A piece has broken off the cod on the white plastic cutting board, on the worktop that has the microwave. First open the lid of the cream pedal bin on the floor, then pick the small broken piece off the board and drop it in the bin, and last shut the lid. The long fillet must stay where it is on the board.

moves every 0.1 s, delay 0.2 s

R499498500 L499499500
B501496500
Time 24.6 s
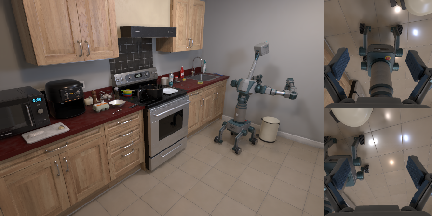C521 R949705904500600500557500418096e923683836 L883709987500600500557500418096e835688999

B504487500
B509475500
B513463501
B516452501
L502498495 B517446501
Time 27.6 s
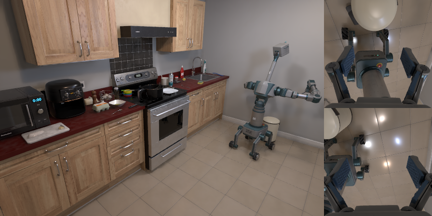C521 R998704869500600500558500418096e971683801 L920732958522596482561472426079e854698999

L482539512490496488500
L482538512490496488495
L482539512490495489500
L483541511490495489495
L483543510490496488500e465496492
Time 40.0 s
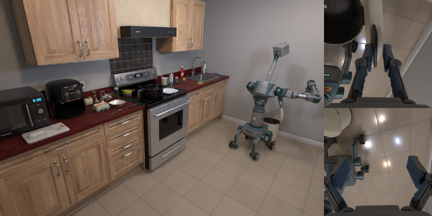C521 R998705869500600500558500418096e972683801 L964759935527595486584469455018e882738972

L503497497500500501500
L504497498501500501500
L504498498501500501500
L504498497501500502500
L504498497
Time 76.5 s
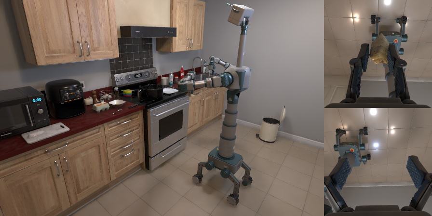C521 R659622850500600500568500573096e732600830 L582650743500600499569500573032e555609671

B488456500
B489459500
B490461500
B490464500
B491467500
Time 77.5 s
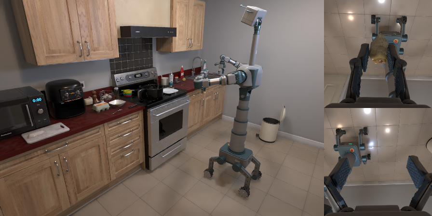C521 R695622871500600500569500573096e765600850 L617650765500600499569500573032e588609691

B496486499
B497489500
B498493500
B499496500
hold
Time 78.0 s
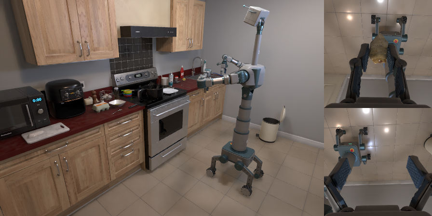C521 R703622876500600500569500573096e773600855 L625650770500600499569501573032e596609696

hold
hold
hold
hold
hold
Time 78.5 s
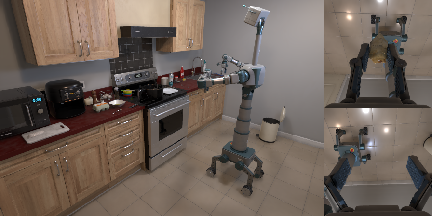C521 R703622877500600500569500573096e773600856 L626650770500600500569500573032e597609697

B502499498
B505497493
B510494487
B514490480
B518487474
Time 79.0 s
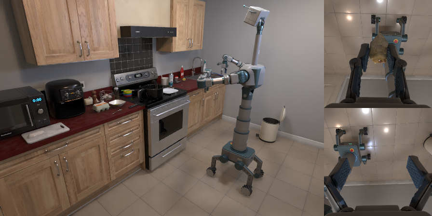C521 R705622878500600500570500572096e776600857 L626650773500600500570500572032e595609703

B523484469
B527482463
B530479457
B534476452
B538473447
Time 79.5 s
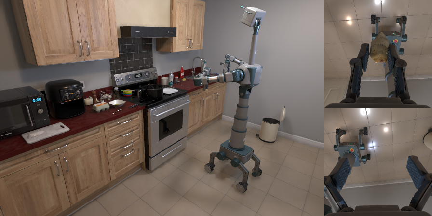C521 R720622894500600500578500563096e790600865 L629650799500600500578500563032e591609735

B541471442
B544469438
B546466434
B549463429
B551462426
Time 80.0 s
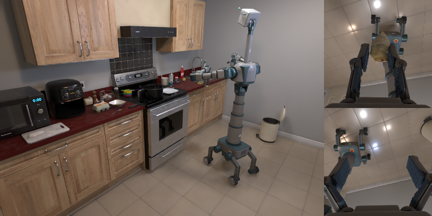C521 R749622915500600500588500547096e809600873 L641650839500600500588500547032e591609779

B553461424
B555459421
B556458419
B557457417
B558456416
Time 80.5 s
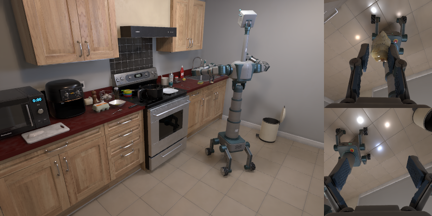C521 R797622936500600500598500521096e844600878 L673650892500600499598500521032e608609849

B558456416
B559455415
B559455415
B559455415
B558456416
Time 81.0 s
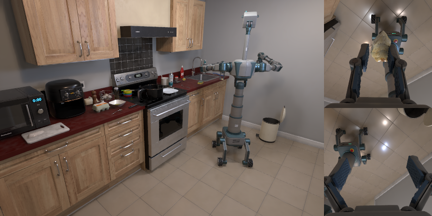C521 R863622941500600500599500486096e891600869 L731650943500600499599500486032e661609931

B557457418
B555458420
B554460422
B551462426
B549463429
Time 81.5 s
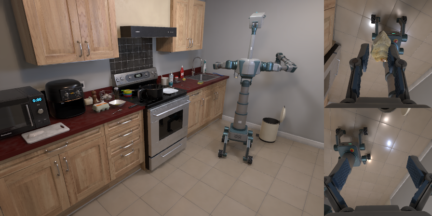C521 R915622928500600500591500458096e918600854 L789650968500600499591500458032e711609971

B547465432
B544468436
B542470440
B540472444
B536475450
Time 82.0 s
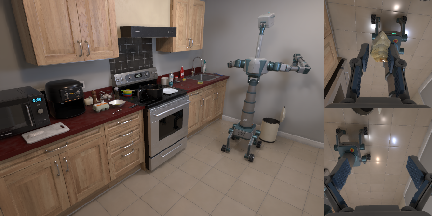C521 R962622901500600500575500434096e945600827 L852650974499600500575500434032e784609999

B531478456
B528480460
B524483466
B520486472
B516489477
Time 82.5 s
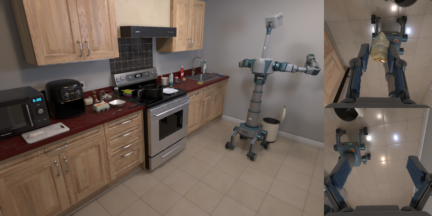C521 R984622880500600500564500423096e954600813 L888650970499600500564501423032e819609999

B512492483
B507495490
hold
hold
hold
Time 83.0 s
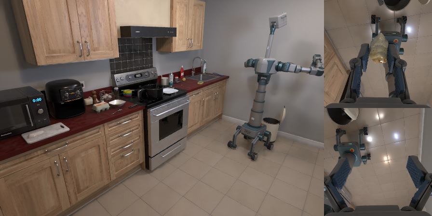C521 R994622868500600500557500418096e958600804 L905650966499600500557501418032e838609999

hold
hold
hold
hold
hold
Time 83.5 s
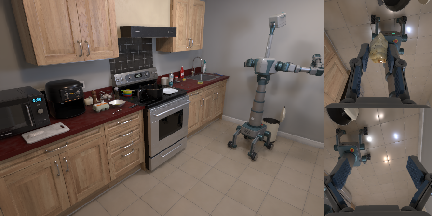C521 R993622869500600500558500418096e958600804 L904650966500600500557500418032e838609999

hold
hold
hold
R498500500 L498501500
R498504500e501506502 L498504500e502510499
R498508500e501510503 L498508500e503516498
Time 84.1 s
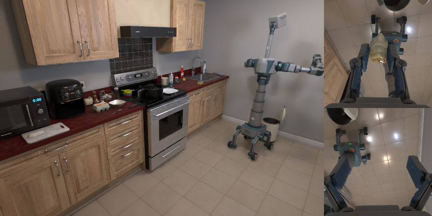C521 R993622868500600500557500418096e958600804 L904651966500600500557500418032e839609999

R499511500e501514503 L499512500e502519498
R499513501e501515503 L499514501e502520499
R498518501e502520502 L498519500e502525499
R498521500e501523502 L499522500e502528499
R498523500e501522501 L499522500e502526499
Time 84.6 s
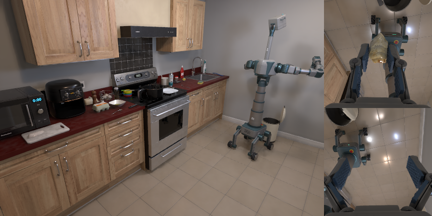C521 R993629869500600500557500418096e958606804 L904657966499600500557500418032e839617999

R499522500e501521501 L498521500e502525499
R499518500e502520502 L498520500e502524500
R498518500e502521502 L499520500e503524500
R498520500e502522502 L499520501e503525500
R498522500e502523502 L499521500e503527500
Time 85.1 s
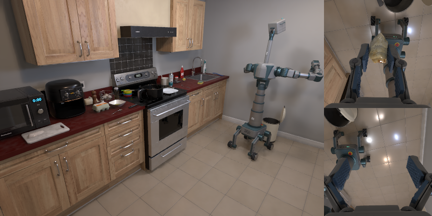C521 R993642869500600500557500418096e959617803 L904670966499600500557500418032e839631999

R498521500e502523502 L499521500e503526500
R499519500e503522503 L498520500e503525500
R499519500e503521503 L498520500e503525501
R498520501e503522503 L498521500e503526501
R498521501500500501500e503523503 L499521501500500501500e503526501
